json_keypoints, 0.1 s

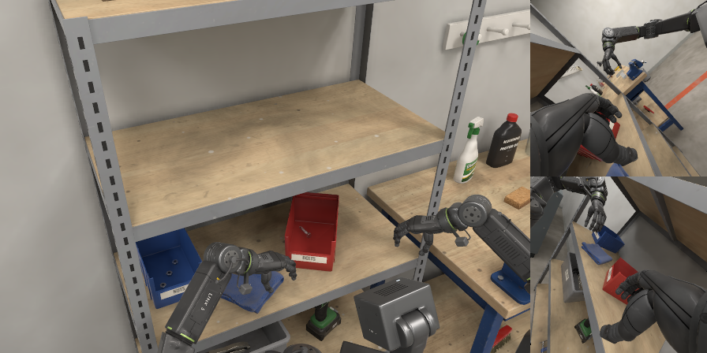R 450 25 1124, 1 21 -98, 4 98 21, 53, tips 12 6 104, 17 72 105, 3 72 105, -10 72 102, -23 74 92. L 241 318 1097, 23 -21 -95, -68 66 -31, 53, tips 13 -7 105, 18 -72 105, 4 -72 106, -11 -73 102, -22 -71 93. Camera -602 44 2010, 78 29 -55, 34 -94 -1
{"right": {"points": [448.6, 0.0, 1241.5, 448.8, -10.3, 1116.5, 451.5, 60.9, 1131.9], "thumb": [12.4, 6.4, 104.2], "index": [17.5, 71.8, 105.1], "middle": [3.1, 71.9, 105.0], "ring": [-10.2, 72.1, 102.0], "little": [-22.9, 74.4, 91.8]}, "left": {"points": [213.6, 343.1, 1211.3, 216.2, 341.8, 1086.0, 265.5, 293.6, 1108.5], "thumb": [12.8, -6.7, 104.7], "index": [18.0, -71.8, 105.3], "middle": [3.6, -71.9, 105.7], "ring": [-10.9, -72.6, 102.0], "little": [-22.4, -70.7, 92.9]}}

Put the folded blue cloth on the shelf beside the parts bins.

{"done": true}
